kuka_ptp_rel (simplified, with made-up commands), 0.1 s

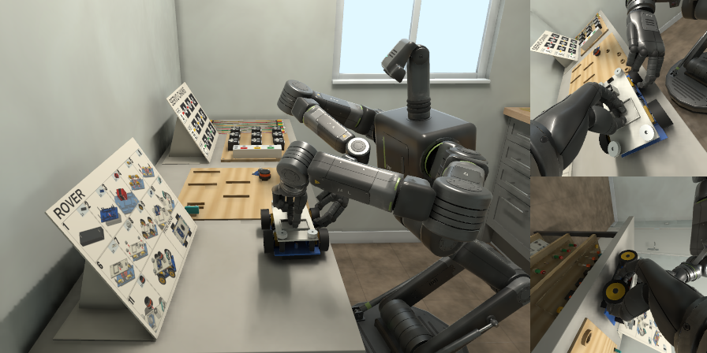R joints 120 4 -106 128 37 -70 45, 392 113 43, 72 -9 -69, 13 99 0, 48, tips 15 16 124, 24 78 125, 6 79 125, -10 42 56, -22 42 51. L joints 111 54 -92 94 129 -76 -59, 479 197 81, 0 -1 -100, 12 99 -1, 5, tips 15 -37 124, 24 -56 125, 6 -57 125, -10 -40 66, -21 -39 59. Torso joints 176. Base. Camera 720 1029 551, -18 -91 -38, -98 20 0

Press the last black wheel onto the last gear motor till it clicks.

R: PTP_REL {A1 -0.26, A2 0.30, A3 -0.29, A4 -0.48, A5 -0.28, A6 0.61, A7 -0.40}
R: GRIP(32.9)
L: PTP_REL {A1 -0.04, A2 -0.08, A3 -0.01, A4 -0.15, A5 0.01, A6 -0.03, A7 -0.07}
L: GRIP(8.1)
